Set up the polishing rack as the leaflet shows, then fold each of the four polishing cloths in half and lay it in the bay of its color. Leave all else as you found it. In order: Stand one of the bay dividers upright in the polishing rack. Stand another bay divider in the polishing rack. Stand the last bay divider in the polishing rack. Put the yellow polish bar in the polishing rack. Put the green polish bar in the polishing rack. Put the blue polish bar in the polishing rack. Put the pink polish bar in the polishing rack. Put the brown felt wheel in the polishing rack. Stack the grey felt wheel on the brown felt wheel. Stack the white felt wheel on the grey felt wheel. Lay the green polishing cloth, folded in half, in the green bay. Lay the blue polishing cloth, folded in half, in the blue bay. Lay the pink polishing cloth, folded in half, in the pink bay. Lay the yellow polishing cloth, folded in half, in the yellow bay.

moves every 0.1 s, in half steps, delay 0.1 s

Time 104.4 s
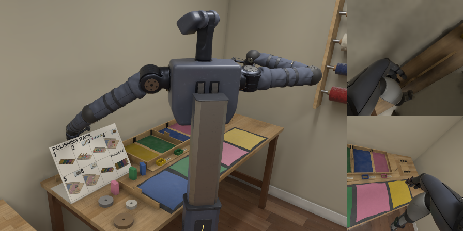C522 R601628686500600500487500599096t515488623i521606624m504606625r487607622l472604602e669591615 L368737642533591473569457442017t515476624i515431625m506456574r490460566l479461560e409638587

hold
L497502503t500498500i500503500
L496506504t500497499i500504499
L499504504t501492498i501508498m500500498r500499498l500500498
Lt500499500i500502500m499500500r500500501l501500500
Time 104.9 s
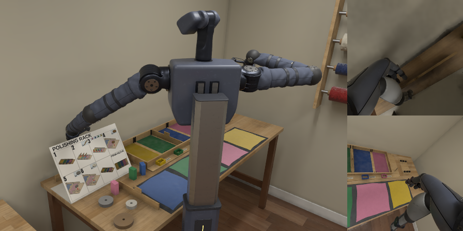C522 R601628686500600500487500599096t515488623i521606624m504606625r487607622l472604602e669591615 L368738642533591473569458442015t515475624i515433625m506457574r490460566l479461560e409639589

Lt501495499i501505499m500500499r500500499l500500499
Lt501492499i501508498m500500497r500500497l500500498
Lt500499501i500502501m500500501r500500501l500500501
Lt499501502
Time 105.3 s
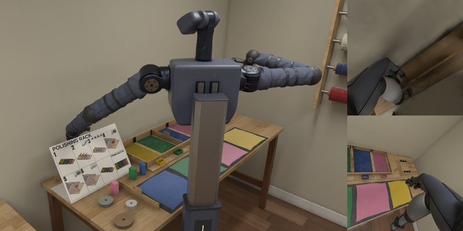C522 R601628686500600500487500599096t515488623i521606624m504606625r487607622l472604602e669591615 L368738642533591473569458442006t516469623i516439624m506457573r490460564l479461558e409639589

Lt499501502i499498502l500500502
Lt500497500i500504500
Lt500494500i500506500
Lt500494500i500506500
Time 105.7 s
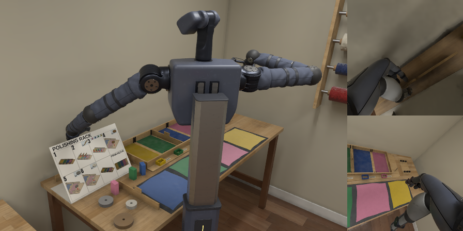C522 R601628686500600500487500599096t515488623i521606624m504606625r487607622l472604602e669591615 L368738642533591473569458442005t515468625i516439626m506457574r490460566l479461560e409639589

Li501505500
Lt500499499i500503499
Lt500495498i501507498m500500499r500500498l500500499
Lt501490496i502510496m500500497r500500497l501500497
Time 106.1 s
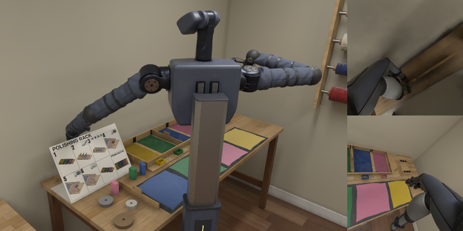C522 R601628686500600500487500599096t515488623i521606624m504606625r487607622l472604602e669591615 L368738642533591473570458442000t515465625i516443626m506457574r490460566l479461560e409639589

L500500500
Lt501490497i501509497m500500497r500500497
Li501509497m500500497r500500497l501500497
Lt501492498m500500497
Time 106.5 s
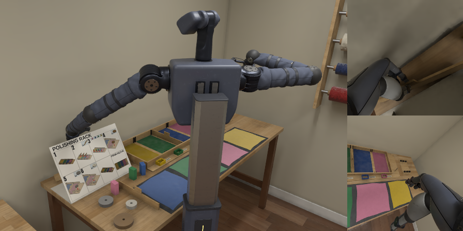C522 R601628686500600500487500599096t515488623i521606624m504606625r487607622l472604602e669591615 L368738642533591473569458442000t515462624i517446625m506457571r490460563l479461557e409639589

Lm500500497r500500497
L500496500t502491497i502510496m500500497r500500497l500500498
L499480501t502490497m500500497l500500498
L499460501i502511496m500500497r499499497
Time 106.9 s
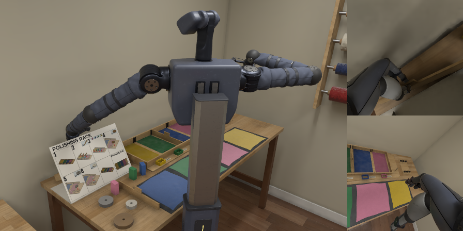C522 R601628686500600500487500599096t515488623i521606624m504606625r487607622l472604602e669591615 L368738642533591473569458442000t515462624i516446625m506456568r491460560l480461554e409639589

L504440504t501489497m500500497l500499499
L512426511l500499499
L521424521m500499498r500499499
L531434531
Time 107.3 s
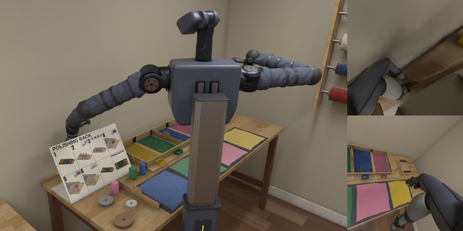C522 R600628686500600500487500599096t515488623i521606624m504606625r487607622l472604602e669591615 L369724644532591473570458442000t515462624i517446626m506456564r490459557l479460552e403628581

L544450544r500499499l500499499
L553462555
L557472559
L560480559t502490497r500498499l500499499
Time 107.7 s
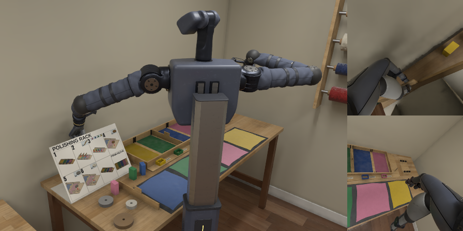C522 R601628686500600500487500599096t515488623i521606624m504606625r487607622l472604602e669591615 L378714653532591473570458442000t515462624i517446626m506455563r490459556l478459551e401625582

L564484557
L564486557
L563490556e514520539
L560494553
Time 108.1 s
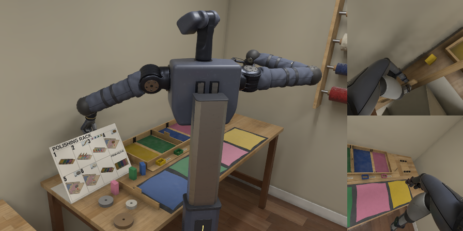C522 R601628686500600500487500599096t515488623i521606624m504606625r487607622l472604602e669591615 L391710666533591473570458442000t515462624i517446626m506455563r490457556l478458550e404630589

R500500500 L555496552500502500500
L552498547501506501500
L545498537504514501500
L540498528508522500500
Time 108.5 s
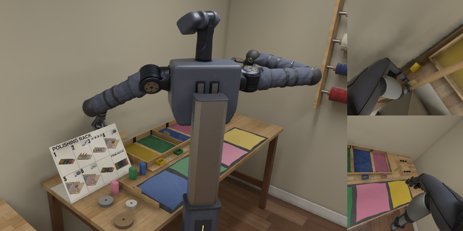C522 R601628686500600500487500599096t515488623i521606624m504606625r487607622l472604602e669591615 L405709679531591473568458439000t515462624i517446626m506455563r490457556l478458550e409635598

L537498525508526500500
L537500525508528500500
L538502523508528500500
L539500522510526501500
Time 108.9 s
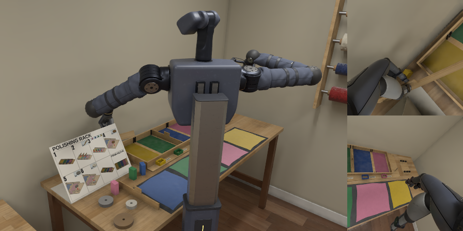C522 R601628686500600500486500599096t515488623i521606624m504606625r487607622l472604602e669591615 L413709684526593473554463424000t515462624i517446626m506455563r490457556l478458550e410637600

L539500522510526501500
L541500520508526500500
L541498523508526500500
L540500525508528500500
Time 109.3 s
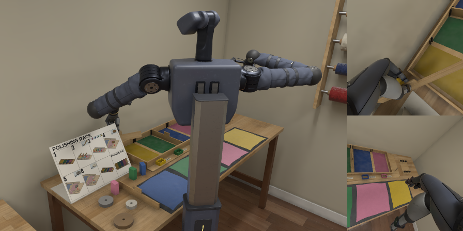C522 R601628686500600500487500599096t515488623i521606624m504606625r487607622l472604602e669591615 L421710689521594474539468414000t515462624i517446626m506455563r490457556l478458550e412639602

L541502523508528500500
L544502520509526502500
L542502519510526501500
L541504518508526500500t503490496
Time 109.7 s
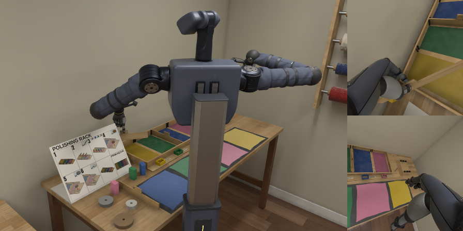C522 R601628686500600500487500599096t515488623i521606624m504606625r487607622l472604602e669591615 L431710695514596477518475405000t515462624i517446626m506455563r490457556l478458550e415641605

L539504516508526500500
L540504515508528500500
L542504516510528501500
L541504518510526501500
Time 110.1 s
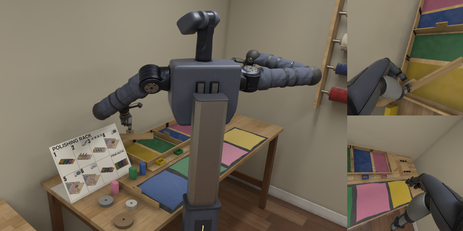C522 R601628686500600500487500599096t515488623i521606624m504606625r487607622l472604602e669591615 L439711698510598480500480402000t516462624i517446626m506455563r490457556l478458550e417642607

L541506518507526501500
L539508516507526501500
L539510516508526500500
L538514518508526500500
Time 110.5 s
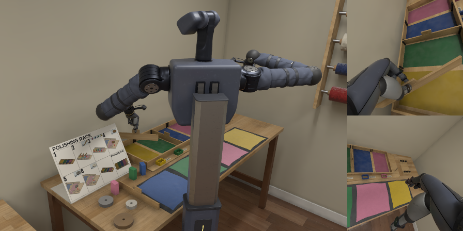C522 R601628686500600500487500599096t515488623i521606624m504606625r487607622l472604602e669591615 L449713703505599485478487403000t517462624i517446626m506455563r490457556l478458550e421645612

L536512516508526500500e515502522
L535510515510528501500
L536512514510528501500
L538516512508526500500
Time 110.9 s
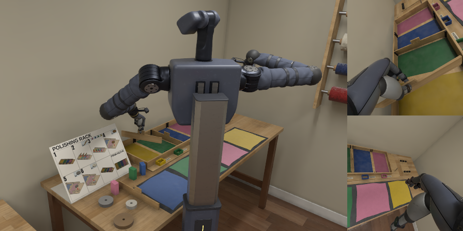C522 R601628686500600500486500599096t515488623i521606624m504606625r487607622l472604602e669591615 L457716707502600492458493410000t517462624i517446626m506455563r490457556l478458550e425646616

L539520516508522500500
L539524519506520500500
L538522518503512500500
L532518515
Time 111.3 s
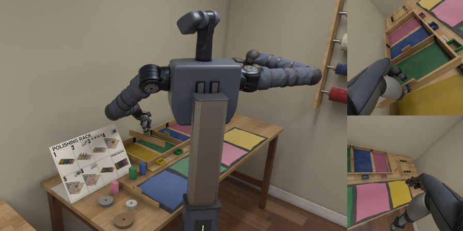C522 R601628686500600500487500599096t515488623i521606624m504606625r487607622l472604602e669591615 L464720710501600496444497417000t517462624i517446626m506455563r490457556l478458550e430648620

L519512509
hold
hold
hold
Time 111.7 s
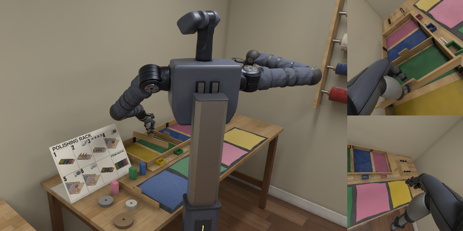C522 R601628686500600500487500599096t515488623i521606624m504606625r487607622l472604602e669591615 L469723712501600496443498418000t517462624i517446626m506455563r490457556l478458550e434649623

hold
L500500500500502500500
L500502500501504499500
L499504499504504498500
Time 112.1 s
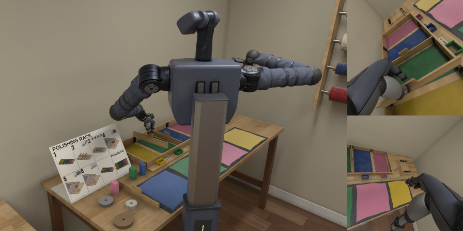C522 R601628686500600500487500599096t515488623i521606624m504606625r487607622l472604602e669591615 L469723712501600497442498418000t517462624i517446626m506455563r490457556l478458550e434649623

L497506497504506498500
L497506497505508497500t500490497
L497506497504508496500
L497506497503506497500
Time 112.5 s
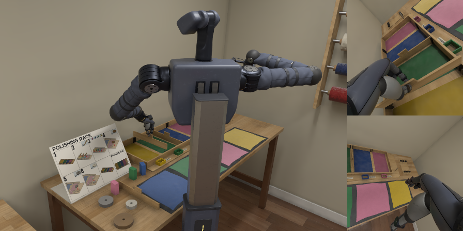C522 R601628686500600500487500599096t515488623i521606624m504606625r487607622l472604602e669591615 L468724712503600500439502421000t517462624i517446626m506455563r490457556l478458550e434650622

L499504499
hold
hold
hold
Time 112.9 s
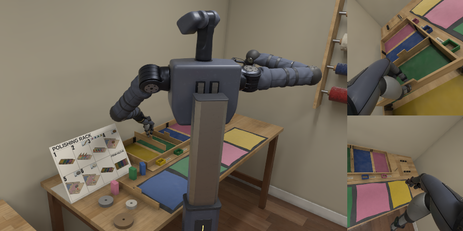C522 R601628686500600500487500599096t515488623i521606624m504606625r487607622l472604602e669591615 L468725712504600501437503423000t516462624i517446625m506455563r490457556l478458550e434650622

L500500497
L500500497500498500500
hold
L500500500500498500500
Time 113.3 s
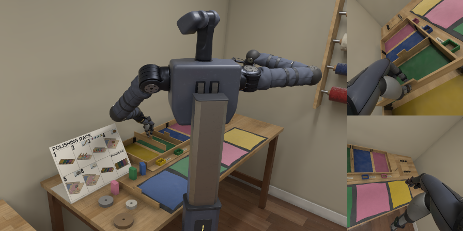C522 R601628686500600500487500599096t515488623i521606624m504606625r487607622l472604602e669591615 L468725711504600501437503422000t516462624i517446625m506455563r490457556l478458550e434651621

L500500500500496500500
hold
hold
hold
L500500500500498497500
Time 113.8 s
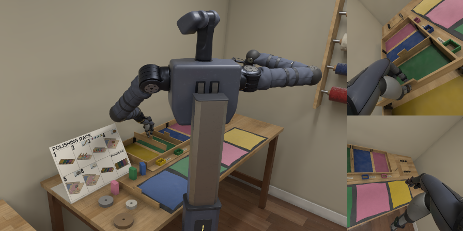C522 R601628686500600500487500599096t515488623i521606624m504606625r487607622l472604602e669591615 L468725711504600501439503421000t516462624i517446625m506455563r490457556l478458550e434651621

L500504500
L500508500500498500500
L500508500
L501510499
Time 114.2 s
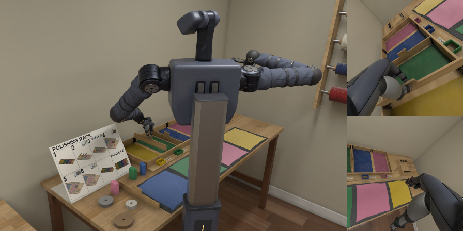C522 R601628686500600500487500599096t515488623i521606624m504606625r487607622l472604602e669591615 L468726712505600501440504420000t516462624i517446625m506455563r490457556l478458550e434651621

L501512499t502490497
L500512500
L500510500
L500510500
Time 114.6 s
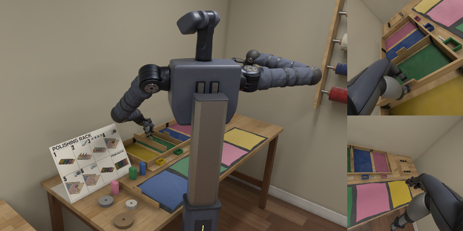C522 R601628686500600500487500599096t515488623i521606624m504606625r487607622l472604602e669591615 L468728712505600501440504420000t516462624i517446625m506455563r490457556l478458550e436652621

L500510500
L500510500
L503512500
L504512498
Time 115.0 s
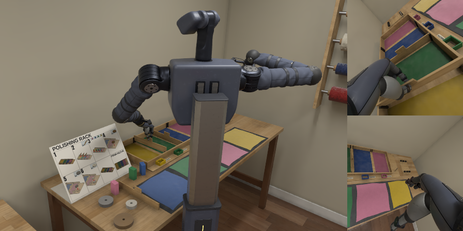C522 R600628686500600500486500599096t515488623i521606624m504606625r487607622l472604602e669591615 L468731712505600501440504420000t516462624i517446626m506455563r490457556l478458550e437652622

L501498499
hold
hold
hold
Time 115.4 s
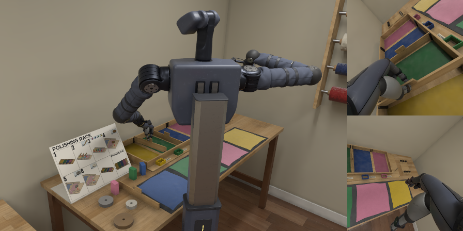C522 R601628686500600500486500599096t515488623i521606624m504606625r487607622l472604602e669591615 L468731712505600501440504420000t516462624i517446626m506455563r490457556l478458550e438653622

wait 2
L503500497t502492498i501509497
Lt501497499i500503499
Lt500501500i500499500
Lt500502500i500498500
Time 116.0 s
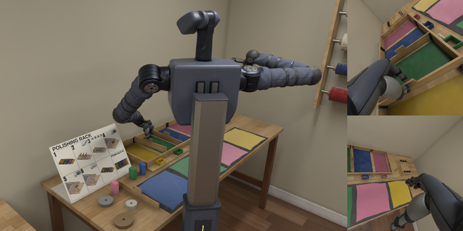C522 R600628686500600500487500599096t515488623i521606624m504606625r487607622l472604602e669591615 L468731712505600501440504420000t515462624i516445626m506455563r490457556l478458550e438653622

Lt500503500i500497500
L501498501t501504500i500496500
Lt500510500i499489500m500501504r500501502l500501501
Lt500508500r500502506l501502505
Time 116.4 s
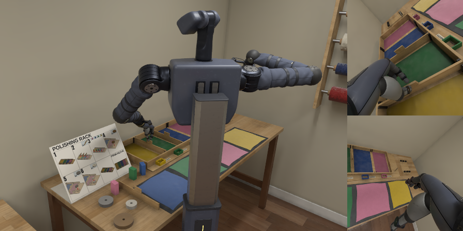C522 R601628686500600500487500599096t515488623i521606624m504606625r487607622l472604602e669591615 L468731712505600501440504420003t516466624i516441626m506455563r490457556l478458550e438653622

Lm500502505r500502505l500502504
Lt500502500m500500506r500501507l501501506
Lt500501500m500500505r500501505l500501504
Lm500499505r500501504l501500504
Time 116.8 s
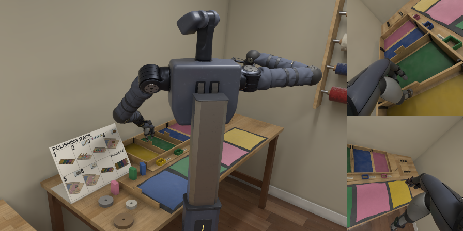C522 R601628686500600500487500599096t515488623i521606624m504606625r487607622l472604602e669591615 L468731712505600501440504420013t515473624i516433626m506457569r490459561l478460555e438653622

Lm500500502l500500502
Lm500500502r500500501
Ll500500501
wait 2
L501480493t500508500i500493500
